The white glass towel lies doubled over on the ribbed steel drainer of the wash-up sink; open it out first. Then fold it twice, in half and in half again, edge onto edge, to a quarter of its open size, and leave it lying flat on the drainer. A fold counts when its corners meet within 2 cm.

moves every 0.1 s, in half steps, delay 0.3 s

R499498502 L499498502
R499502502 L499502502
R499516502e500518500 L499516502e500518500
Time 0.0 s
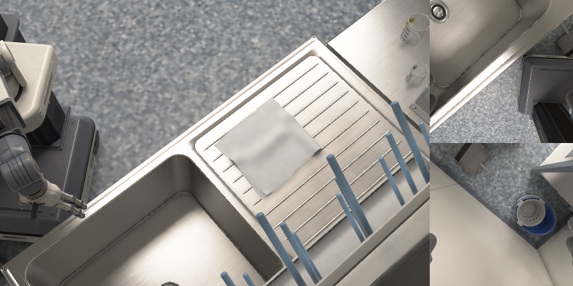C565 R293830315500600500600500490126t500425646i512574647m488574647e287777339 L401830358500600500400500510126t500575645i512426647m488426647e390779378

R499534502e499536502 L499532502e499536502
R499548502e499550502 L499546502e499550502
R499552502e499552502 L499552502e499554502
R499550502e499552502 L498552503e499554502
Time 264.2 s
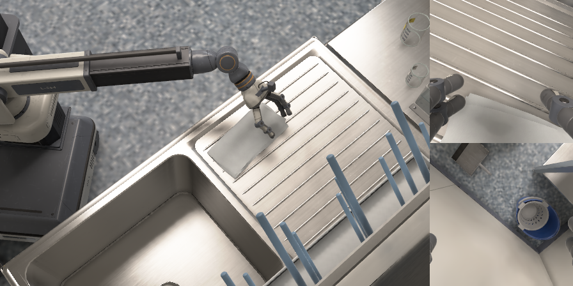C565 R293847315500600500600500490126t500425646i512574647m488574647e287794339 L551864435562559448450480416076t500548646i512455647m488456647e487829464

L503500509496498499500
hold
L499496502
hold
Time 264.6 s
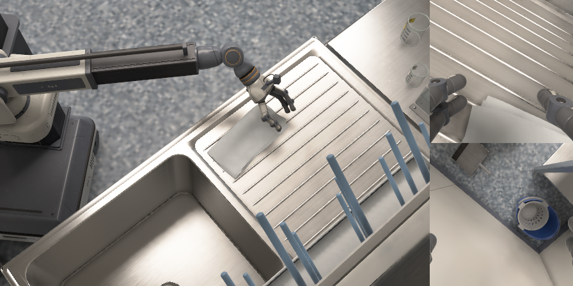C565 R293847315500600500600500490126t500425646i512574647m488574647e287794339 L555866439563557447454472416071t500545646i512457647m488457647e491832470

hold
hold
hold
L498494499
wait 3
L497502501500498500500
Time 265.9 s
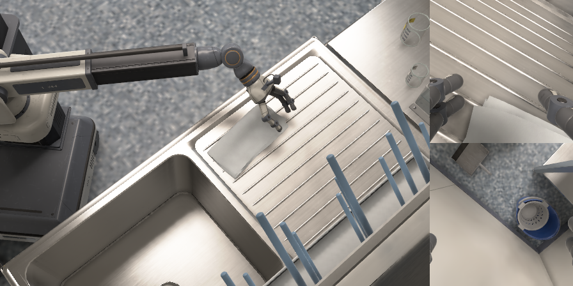C565 R293847315500600500600500490126t500425646i512574647m488574647e287794339 L555867439564556447455472415074t500546646i512454647m488455647e490833470

L495500490500498500500
L496498488
L496496488
L495496490
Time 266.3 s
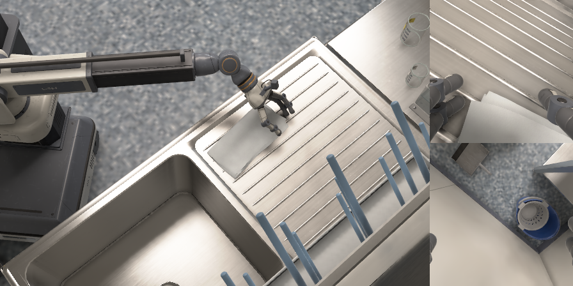C565 R293847315500600500600500490126t500425646i512574647m488574647e287794339 L554871438566556451458474413074t500546646i512454647m488455647e488836467

L497496491
L497498491
L498498492
L497496493
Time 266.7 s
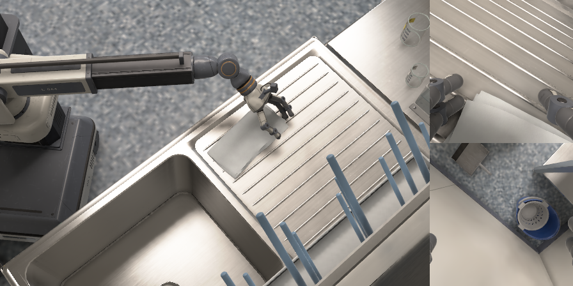C565 R293847315500600500600500490126t500425646i512574647m488574647e287794339 L554871435566557451459474413074t500546646i512454647m488455647e488836465

hold
hold
Lm500499500
hold
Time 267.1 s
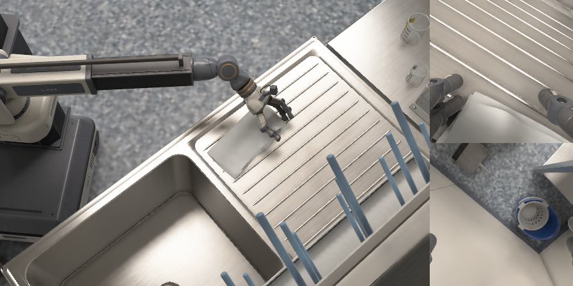C565 R293847315500600500600500490126t500425646i512574647m488574647e287794339 L553871434566557451459474413074t500546646i512454647m488455647e488836463

Lt500491500
Lt500492500
Lt500493501
Lt500495501
Lt500495501
Lt500494501
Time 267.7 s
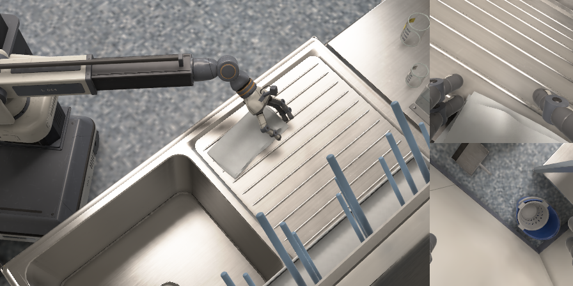C565 R293847315500600500600500490126t500425646i512574647m488574647e287794339 L553871433566557451459474413068t500539646i512454647m488454647e487836463

Lt500493500
Lt500493500
Lt500493500
Lt500493500
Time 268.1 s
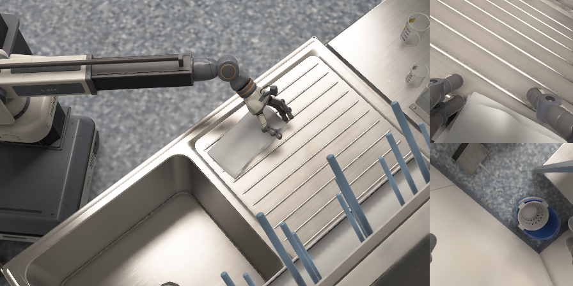C565 R293847315500600500600500490126t500425646i512574647m488574647e287794339 L553871433566557451459474413062t500533647i512454647m488454647e488836463

Lt500493500
Lt500493499
Lt500493499
Lt500493499
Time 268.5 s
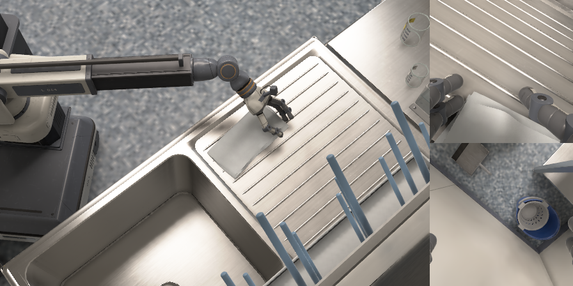C565 R293847315500600500600500490126t500425646i512574647m488574647e287794339 L553871433566557451459474413055t500526647i512454647m488454647e488836463

L497498501501504498500t500493499
L496498502501506496500t500493499
L493498503499510494500t500493499
L492498505500514493500t500494499
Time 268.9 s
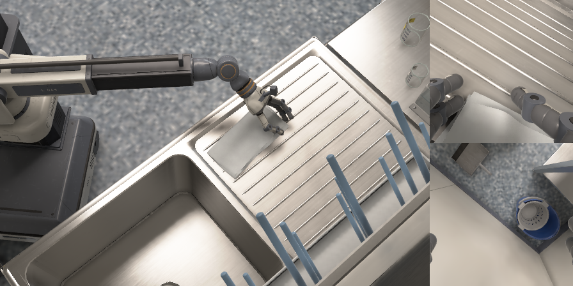C565 R293847315500600500600500490126t500425646i512574647m488574647e287794339 L553871433566557451458474413046t500517646i512454647m488454647e488836463

L492498505501516491500t500494499
L492498505501516491500t500496499
L492500505501516491500
L492500505499514490500
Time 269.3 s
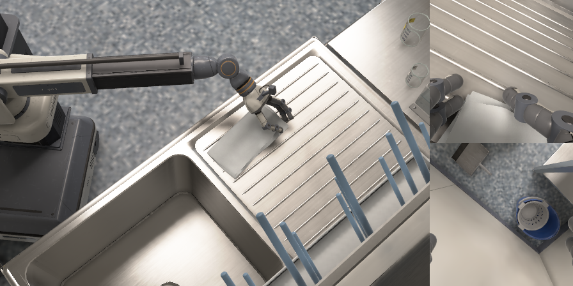C565 R293847315500600500600500490126t500425646i512574647m488574647e287794339 L552871434565554446450476417038t500509645i512454647m488454647e488837465

L493500503498512489500
L492498505496512488500
L492498505496512488500
L492498505496512488500
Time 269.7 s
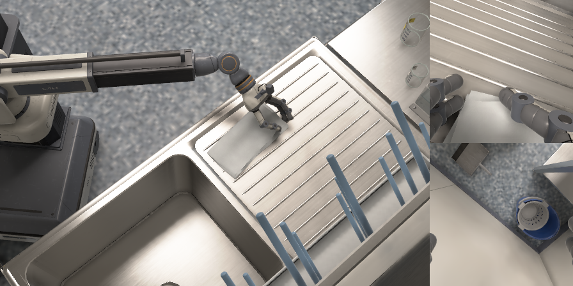C565 R293847315500600500600500490126t500425646i512574647m488574647e287794339 L551871434562550439440480422035t500506644i512454647m488454647e488840469

L493498503498508489500
L496498502498506492500
hold
L499496502498502499500
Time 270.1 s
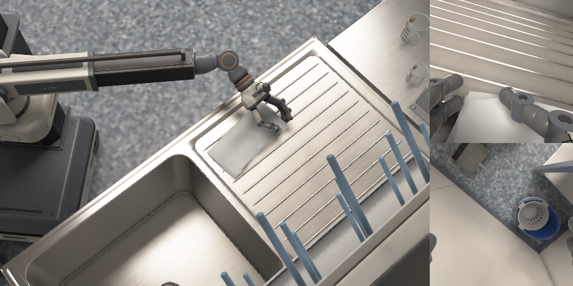C565 R293847315500600500600500490126t500425646i512574647m488574647e287794339 L550872435561544434433483427035t500506644i512454647m488454647e488844473

hold
hold
hold
L497498501501502498500
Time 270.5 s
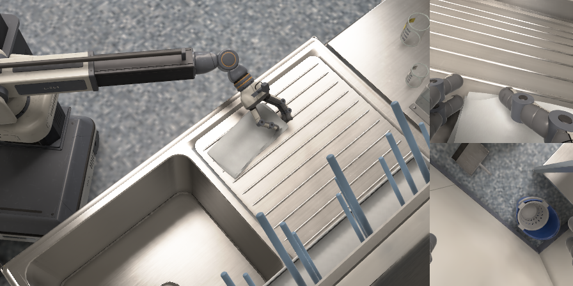C565 R293847315500600500600500490126t500425646i512574647m488574647e287794339 L550872435561541432431485430035t500506644i512454647m488454647e488845474

L496498502502504494500
L496500502502504489500
L494502501505506489500
L494502501507506490500
L494500501509506494500
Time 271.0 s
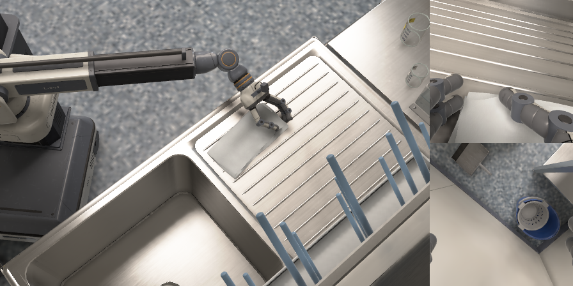C565 R293847315500600500600500490126t500425646i512574647m488574647e287794339 L550872435560539431429487431035t500506644i512454647m488454647e488846475

L496500499510504495500
L496500499513504494500
L497502501513504494500
L497502501513504494500
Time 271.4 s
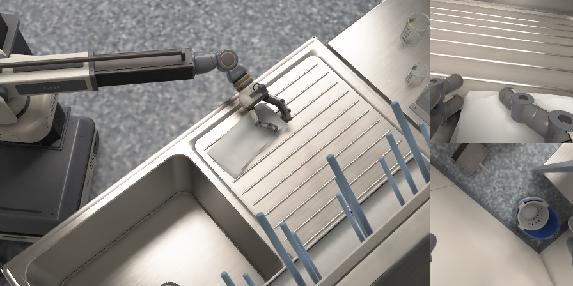C565 R293847315500600500600500490126t500425646i512574647m488574647e287794339 L549873435560539430426494433035t500506644i512454647m488454647e487847475

L497500501513504494500
L496500499513504494500
L496500499512502496500
L498498499509502497500
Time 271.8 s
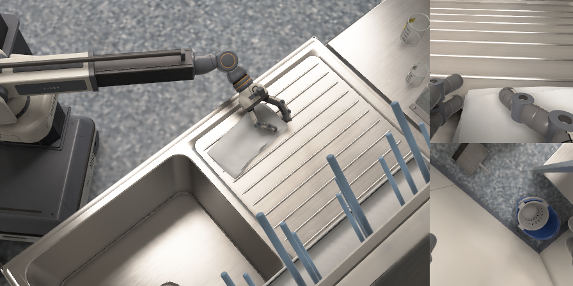C565 R293847315500600500600500490126t500425646i512574647m488574647e287794339 L549874435560543432424503435035t500506644i512454647m488454647e487846474

hold
L497496501
hold
hold
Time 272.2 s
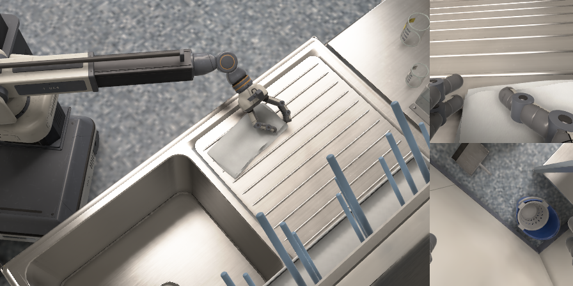C565 R293847315500600500600500490126t500425646i512574647m488574647e287794339 L549875435560547435423512437035t500506644i512454647m488454647e487845473

L499496502494500501500
L499494502491500503500
L499494502490498505500
L499494502490498505500
hold
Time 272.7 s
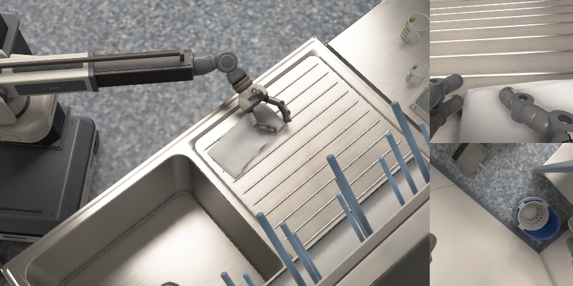C565 R293847315500600500600500490126t500425646i512574647m488574647e287794339 L548874435560546434423511437035t500506644i512454647m488454647e487845473

hold
hold
Lt500503499
hold
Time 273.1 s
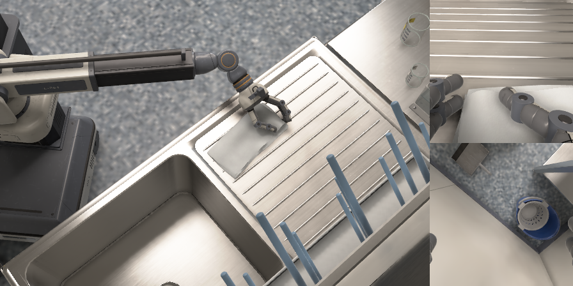C565 R293847315500600500600500490126t500425646i512574647m488574647e287794339 L549874435559544432423504436035t500506644i512454647m488454647e488846474

hold
Lt500505501
Lt500506501
Lt500506501
Lt500506501
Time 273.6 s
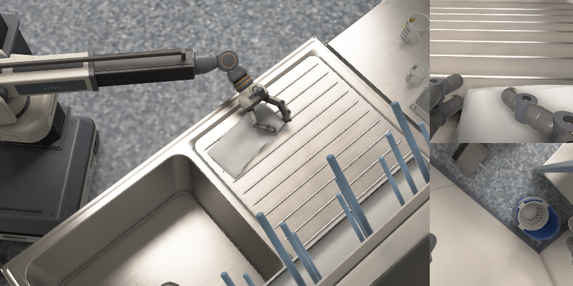C565 R293847315500600500600500490126t500425646i512574647m488574647e287794339 L549874435559544432423504436038t500509643i512454647m488454647e488846474

Lt500506501
Lt500506501
Lt500506501
Lt500506500
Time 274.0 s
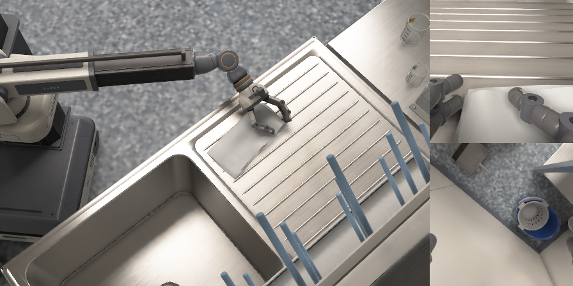C565 R293847315500600500600500490126t500425646i512574647m488574647e287794339 L549874435559544432423504436045t500516645i512454647m488454647e488846474

Lt500505500
L499496502499500502500
L500494500495498504500t500502500
L500492500491494506500
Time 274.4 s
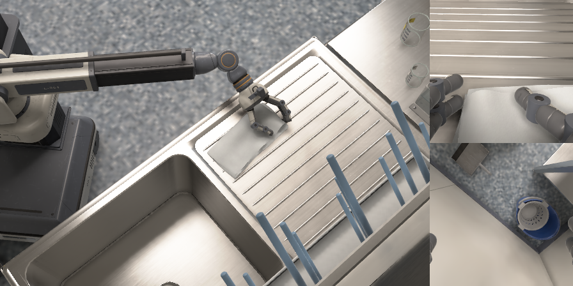C565 R293847315500600500600500490126t500425646i512574647m488574647e287794339 L549874435559544432423504436051t500522646i512454647m488454647e488846474

L500490500487490508500
L503490499483488511500
L504488501483488511500
L503488499483488511500
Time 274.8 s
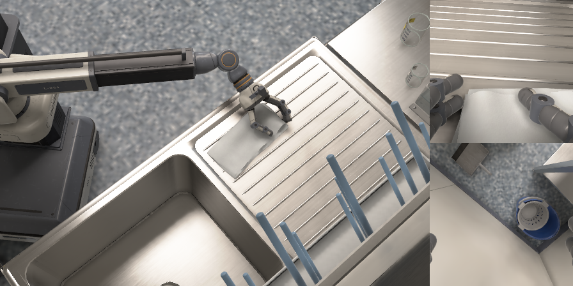C565 R293847315500600500600500490126t500425646i512574647m488574647e287794339 L549874435559543432424500435054t500525645i512454647m488454647e488846474

L503488499485488509500
L501492498487492508500
L500494500
L499496502499498502500
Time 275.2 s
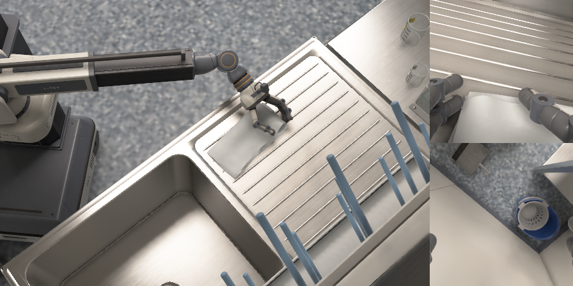C565 R293847315500600500600500490126t500425646i512574647m488574647e287794339 L550872435562540432431485429054t500526645i512454647m488454647e487846474

hold
L497496501
Lt500496501
Lt500492499
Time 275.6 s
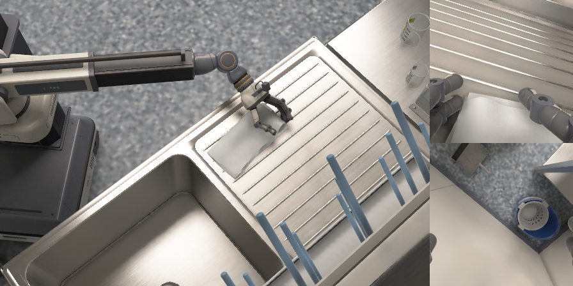C565 R293847315500600500600500490126t500425646i512574647m488574647e287794339 L551871435562539432434480428054t500526645i512454647m488454647e487846474

Lt500490497
Lt500490497
Lt500490496
Lt500490496
Lt500490495
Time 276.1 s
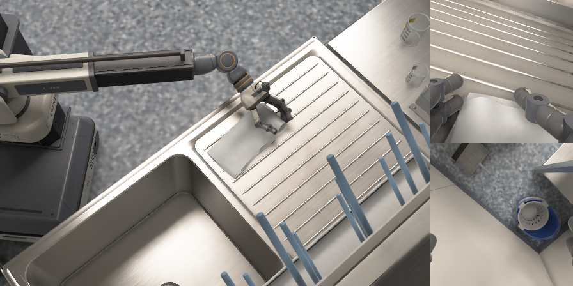C565 R293847315500600500600500490126t500425646i512574647m488574647e287794339 L550871435563539433434480427050t500521645i512454647m488454647e487846474

Lt500492496
Lt500493497
Lt500494498
Lt500494498
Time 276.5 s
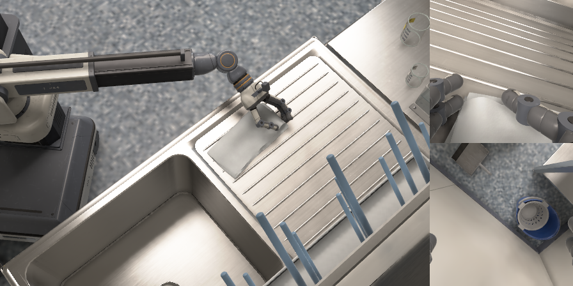C565 R293847315500600500600500490126t500425646i512574647m488574647e287794339 L550871435563539433434480427036t500507640i512454647m488454647e487846474

Lt500494498
Lt500494497
Lt500494497
Lt500494497
